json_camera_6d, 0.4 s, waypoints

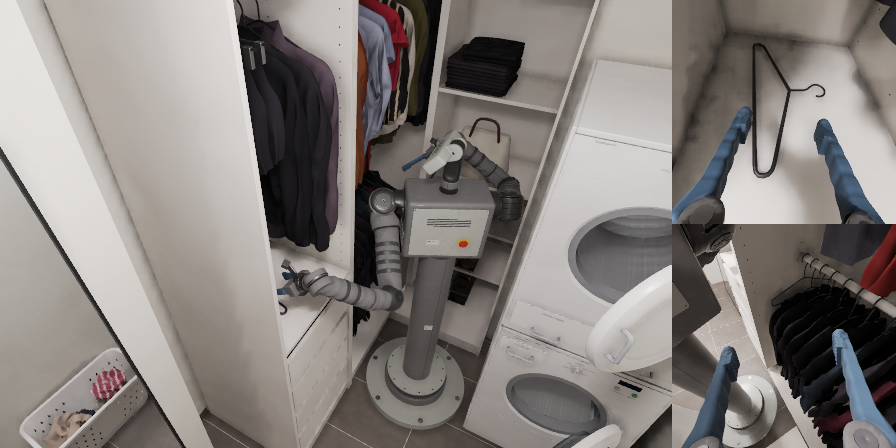R 361 -219 1973, -74 67 -2, -57 -61 55, 124. L -218 223 1592, -65 13 75, 60 -52 60, 85. Camera 2230, -1 -77 -63
{"right": {"position": [0.361, -0.219, 1.973], "rotation": [-0.358, -0.419, -0.835, -0.566, -0.614, 0.551], "gripper": 0.124}, "left": {"position": [-0.218, 0.223, 1.592], "rotation": [-0.471, -0.842, -0.262, 0.600, -0.524, 0.605], "gripper": 0.085}}

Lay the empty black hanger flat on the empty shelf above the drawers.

{"right": {"position": [0.361, -0.219, 1.973], "rotation": [-0.358, -0.419, -0.835, -0.566, -0.613, 0.551], "gripper": 0.124}, "left": {"position": [-0.207, 0.191, 1.568], "rotation": [-0.341, -0.852, -0.397, 0.597, -0.523, 0.609], "gripper": 0.085}}
